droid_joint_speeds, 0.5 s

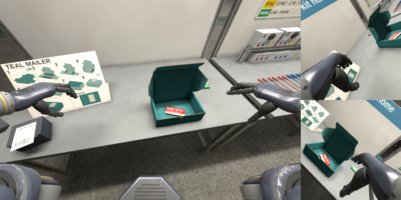R joints 94 57 -38 122 95 -93 -11, 359 -330 1086, 31 15 -94, 85 40 34, 96, tips 15 -12 123, 21 105 124, 4 107 125, -13 107 121, -28 102 103. L joints 93 58 -40 125 92 -90 -5, 365 310 1085, 30 -14 -94, -86 39 -33, 62, tips 15 -8 124, 21 -85 125, 4 -85 126, -12 -86 121, -28 -88 110. Torso joints 542. Base. Head 0 49. Camera 109 0 1401, 66 0 -75, 0 -100 0

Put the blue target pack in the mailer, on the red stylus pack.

[0.00, 0.00, 0.00, 0.00, 0.00, 0.00, 0.00, 0.01, 0.000, 0.000, 0.000, 0.000, 0.000, 0.000, 0.000, 0.000, 0.000, 0.000, 0.000, 0.000, 0.000, 0.000, 0.000, 0.00, -0.04, 0.07, -0.06, 0.03, -0.06, -0.09, 0.36, 0.000, 0.000, 0.000, 0.000, 0.000, 0.000, 0.000, 0.000, 0.000, 0.000, 0.000, 0.000, 0.000, 0.000, 0.000, -0.001, 0.000, 0.000, 0.000, 0.00, 0.00]
